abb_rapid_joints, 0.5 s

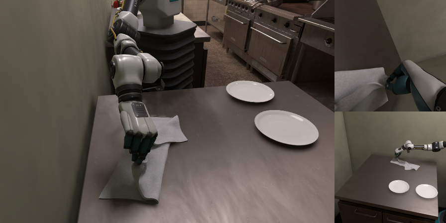R joints 31 51 51 32 -47 -14, 466 -753 82, -2 -36 -93, 95 -30 10, 0, tips 14 38 125, 16 53 126, 6 45 63, -10 42 56, -22 42 51. Torso joints 431. Camera 766 -1051 487, -48 69 -54, 82 58 0
MoveAbsJ [30.6,51.1,50.5,31.8,-46.7,-14.0], vmax, fine, tool0;
g_MoveTo 0.0;
Set_thumb [14.1,38.0,125.4];
Set_index [16.4,52.5,125.9];
Set_middle [6.3,44.9,62.6];
Set_ring [-10.0,42.5,55.7];
Set_little [-21.8,41.8,50.8];
Set_torso [431.1];

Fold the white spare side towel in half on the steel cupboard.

MoveAbsJ [35.7,49.2,31.6,34.4,-31.1,-25.1], vmax, fine, tool0;
Set_thumb [16.0,51.2,121.1];
Set_index [18.4,40.0,121.3];
Set_middle [6.3,44.9,63.0];
Set_ring [-10.1,42.8,55.5];
Set_little [-21.3,41.5,51.0];
